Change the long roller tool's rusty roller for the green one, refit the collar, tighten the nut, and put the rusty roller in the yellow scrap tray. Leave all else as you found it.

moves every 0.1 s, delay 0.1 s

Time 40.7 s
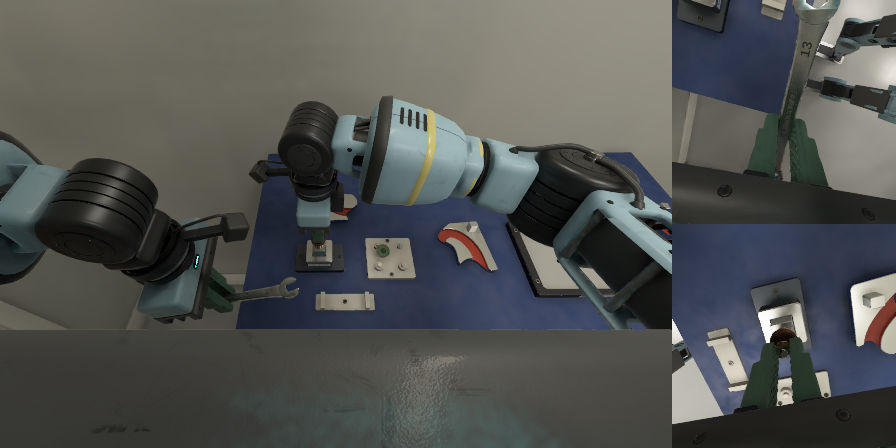C554 R492616328499600500496500600013e566566309 L461605292521598502508500400012e373543281 E500554

R500500500500482500500
R500500501500480500500
R500500501500479500500
R500500500500479500500
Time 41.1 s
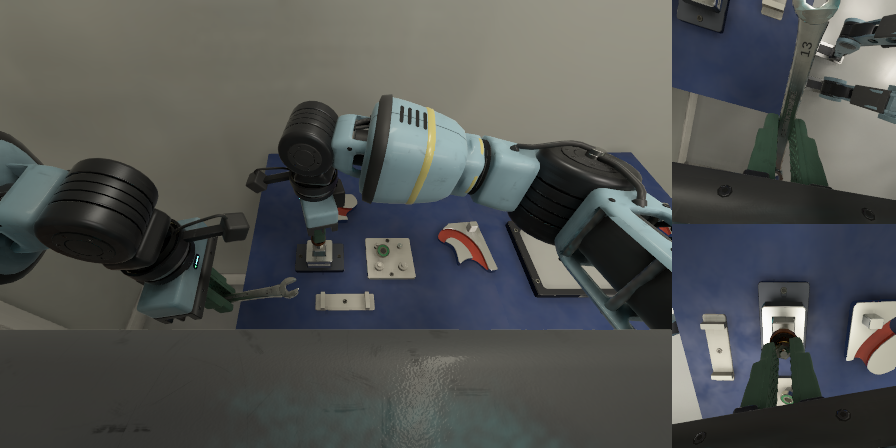C554 R491616328499600500463500593013e566565309 L461605292521598502508500400012e373543281 E500554

R500500500500480500500
R500500500500480500500
R500500500500479500500
R500500500501479500500
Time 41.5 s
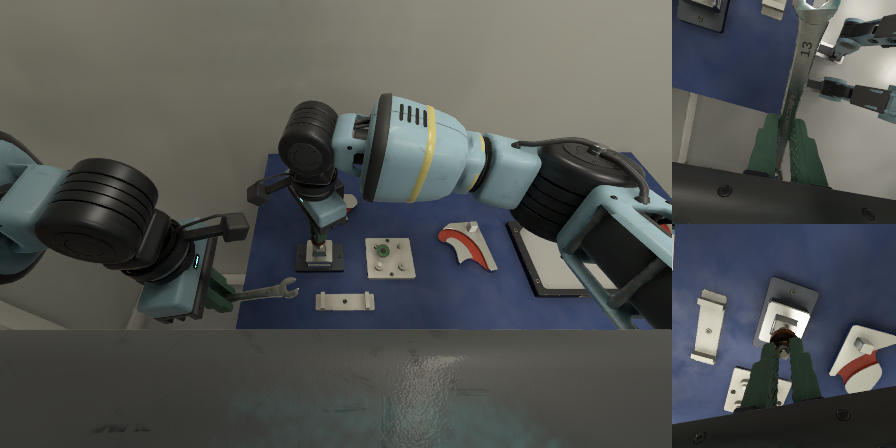C554 R491616328499600500440500580013e567564310 L461605292521598502508500400012e373543281 E500554

R500500500501480500500
R500499501500480499500
R500499501500480499500
R500500500500481500500
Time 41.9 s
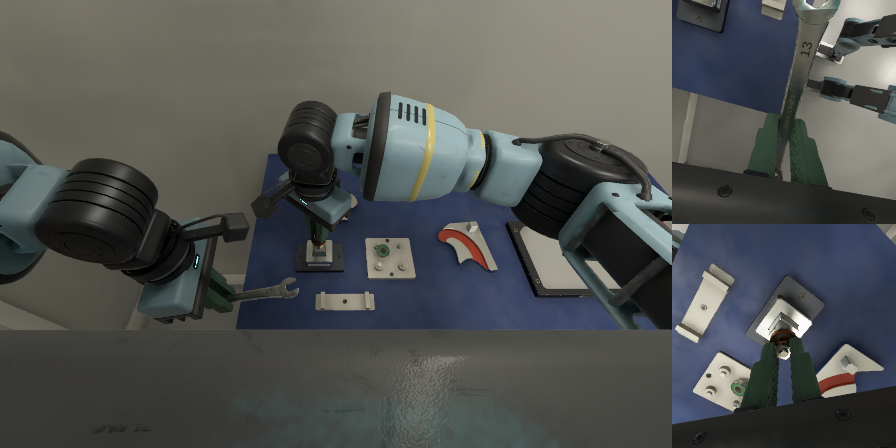C554 R491616328500600500418500558013e566562310 L461605292521598502508500400012e373543281 E500554

R500500500500488500500
hold
hold
R500500500500497500500
